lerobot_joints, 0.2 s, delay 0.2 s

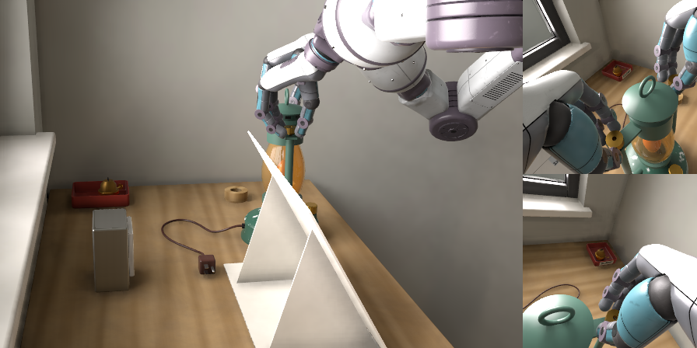R joints 30 45 -2 129 30 -99 64, 608 -363 261, 15 22 -96, 81 -58 0, 18, tips 22 38 153, 33 72 153, 9 80 156. L joints 108 22 -101 110 55 -53 82, 610 -203 260, -12 -25 -96, -90 44 0, 16, tips 21 -38 153, 35 -80 155, 8 -70 152. Torso joints 525. Base. Camera 823 1136 598, -11 -95 -30, -99 11 3
{"right_j1.pos": 30.4, "right_j2.pos": 44.6, "right_j3.pos": -1.7, "right_j4.pos": 129.5, "right_j5.pos": 29.8, "right_j6.pos": -99.3, "right_j7.pos": 63.9, "right_grip.pos": 15, "right_thumb_x.pos": 21.9, "right_thumb_y.pos": 37.6, "right_thumb_z.pos": 153.4, "right_index_x.pos": 33.1, "right_index_y.pos": 72.0, "right_index_z.pos": 153.4, "right_middle_x.pos": 9.4, "right_middle_y.pos": 80.4, "right_middle_z.pos": 155.5, "left_j1.pos": 108.4, "left_j2.pos": 21.5, "left_j3.pos": -100.8, "left_j4.pos": 110.4, "left_j5.pos": 55.4, "left_j6.pos": -53.1, "left_j7.pos": 82.0, "left_grip.pos": 14, "left_thumb_x.pos": 20.8, "left_thumb_y.pos": -38.3, "left_thumb_z.pos": 152.8, "left_index_x.pos": 34.7, "left_index_y.pos": -80.0, "left_index_z.pos": 155.5, "left_middle_x.pos": 8.1, "left_middle_y.pos": -70.0, "left_middle_z.pos": 151.8, "t1.pos": 524.6, "forward.pos": 0.0, "left.pos": 0.0, "turn_left.pos": 0.0}

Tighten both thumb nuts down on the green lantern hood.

{"right_j1.pos": 27.2, "right_j2.pos": 50.4, "right_j3.pos": 4.3, "right_j4.pos": 121.7, "right_j5.pos": 58.1, "right_j6.pos": -83.0, "right_j7.pos": 29.8, "right_grip.pos": 27, "right_thumb_x.pos": 21.5, "right_thumb_y.pos": 30.1, "right_thumb_z.pos": 153.4, "right_index_x.pos": 33.1, "right_index_y.pos": 83.2, "right_index_z.pos": 154.4, "right_middle_x.pos": 9.5, "right_middle_y.pos": 85.7, "right_middle_z.pos": 155.5, "left_j1.pos": 106.9, "left_j2.pos": 15.0, "left_j3.pos": -99.4, "left_j4.pos": 113.5, "left_j5.pos": 46.8, "left_j6.pos": -80.1, "left_j7.pos": 117.4, "left_grip.pos": 27, "left_thumb_x.pos": 20.8, "left_thumb_y.pos": -30.9, "left_thumb_z.pos": 152.8, "left_index_x.pos": 33.9, "left_index_y.pos": -87.7, "left_index_z.pos": 154.7, "left_middle_x.pos": 8.1, "left_middle_y.pos": -83.7, "left_middle_z.pos": 153.0, "t1.pos": 525.0, "forward.pos": 0.1, "left.pos": -0.1, "turn_left.pos": 0.0}
